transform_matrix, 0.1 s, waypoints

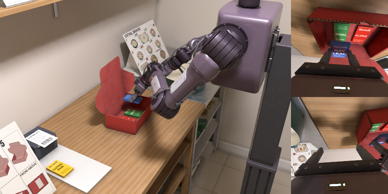R 514 -267 146, 67 5 -74, -8 100 0, 110. L 553 -82 106, 54 6 -84, -11 99 0, 52. Base. Camera -135 1123 885, 40 -78 -49, -88 -47 2
right matrix: -0.740 -0.079 0.668 0.514 -0.059 0.997 0.052 -0.267 -0.670 -0.001 -0.743 0.146; gripper: 0.110
left matrix: -0.834 -0.109 0.542 0.553 -0.093 0.994 0.056 -0.082 -0.545 -0.004 -0.839 0.106; gripper: 0.052
base: 0.000 0.000 0.000

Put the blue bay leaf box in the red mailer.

right matrix: -0.740 -0.079 0.668 0.514 -0.060 0.997 0.051 -0.267 -0.670 -0.002 -0.743 0.146
left matrix: -0.834 -0.108 0.541 0.553 -0.094 0.994 0.054 -0.081 -0.544 -0.006 -0.839 0.107; gripper: 0.042
